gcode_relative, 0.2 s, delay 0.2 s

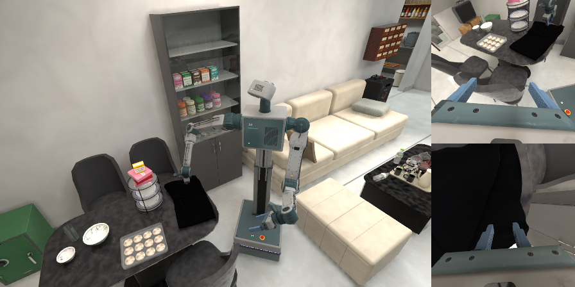R 173 -646 842, -35 -28 -89, -78 -43 44, 40. L 665 27 1099, 1 -83 -56, -94 19 -29, 110. Camera 1448 114 2162, -79 -28 -55, -29 96 -8

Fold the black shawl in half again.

T1 G91 G1 X34.4 Y-9.4 Z3.7 A0.6 B-0.4 C-3.0 S39.9
T2 G91 G1 X-0.3 Y0.4 Z0.1
